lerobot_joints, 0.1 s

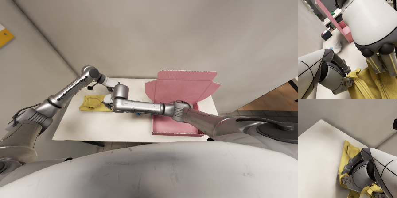R joints 37 4 -66 99 25 -69 17, 462 204 91, 0 0 -100, 40 92 0, 0, tips 18 46 132, 26 61 135, 6 64 135, -11 59 132. L joints 35 43 -41 99 84 -73 -54, 577 180 95, 0 1 -100, 11 99 1, 1, tips 18 -44 132, 25 -61 135, 6 -61 135, -11 -57 131. Torso joints 842. Base. Camera 123 -7 724, 51 -7 -86, -13 -99 0
{"right_j1.pos": 36.5, "right_j2.pos": 4.3, "right_j3.pos": -66.0, "right_j4.pos": 99.2, "right_j5.pos": 25.1, "right_j6.pos": -69.1, "right_j7.pos": 17.4, "right_grip.pos": 0, "right_thumb_x.pos": 18.0, "right_thumb_y.pos": 46.2, "right_thumb_z.pos": 132.4, "right_index_x.pos": 26.2, "right_index_y.pos": 61.1, "right_index_z.pos": 135.0, "right_middle_x.pos": 6.2, "right_middle_y.pos": 64.0, "right_middle_z.pos": 135.1, "right_ring_x.pos": -11.0, "right_ring_y.pos": 58.8, "right_ring_z.pos": 131.9, "left_j1.pos": 35.3, "left_j2.pos": 43.2, "left_j3.pos": -40.7, "left_j4.pos": 98.5, "left_j5.pos": 84.3, "left_j6.pos": -73.0, "left_j7.pos": -53.8, "left_grip.pos": 1, "left_thumb_x.pos": 17.6, "left_thumb_y.pos": -43.5, "left_thumb_z.pos": 132.2, "left_index_x.pos": 24.5, "left_index_y.pos": -61.0, "left_index_z.pos": 134.7, "left_middle_x.pos": 5.8, "left_middle_y.pos": -61.3, "left_middle_z.pos": 134.6, "left_ring_x.pos": -11.3, "left_ring_y.pos": -56.6, "left_ring_z.pos": 131.4, "t1.pos": 841.7, "forward.pos": 0.0, "left.pos": 0.0, "turn_left.pos": 0.0}

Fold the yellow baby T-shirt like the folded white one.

{"right_j1.pos": 37.2, "right_j2.pos": 5.0, "right_j3.pos": -65.2, "right_j4.pos": 101.7, "right_j5.pos": 26.1, "right_j6.pos": -71.4, "right_j7.pos": 17.9, "right_grip.pos": 0, "right_thumb_x.pos": 20.0, "right_thumb_y.pos": 71.2, "right_thumb_z.pos": 120.3, "right_index_x.pos": 22.7, "right_index_y.pos": 45.6, "right_index_z.pos": 128.7, "right_middle_x.pos": 6.4, "right_middle_y.pos": 55.5, "right_middle_z.pos": 131.6, "right_ring_x.pos": -11.0, "right_ring_y.pos": 57.0, "right_ring_z.pos": 131.1, "left_j1.pos": 36.4, "left_j2.pos": 43.4, "left_j3.pos": -40.3, "left_j4.pos": 99.6, "left_j5.pos": 84.8, "left_j6.pos": -74.0, "left_j7.pos": -52.0, "left_grip.pos": 0, "left_thumb_x.pos": 19.6, "left_thumb_y.pos": -66.8, "left_thumb_z.pos": 121.0, "left_index_x.pos": 22.1, "left_index_y.pos": -45.3, "left_index_z.pos": 128.2, "left_middle_x.pos": 6.0, "left_middle_y.pos": -53.4, "left_middle_z.pos": 131.1, "left_ring_x.pos": -11.3, "left_ring_y.pos": -56.5, "left_ring_z.pos": 131.3, "t1.pos": 841.7, "forward.pos": 0.0, "left.pos": 0.0, "turn_left.pos": 0.0}
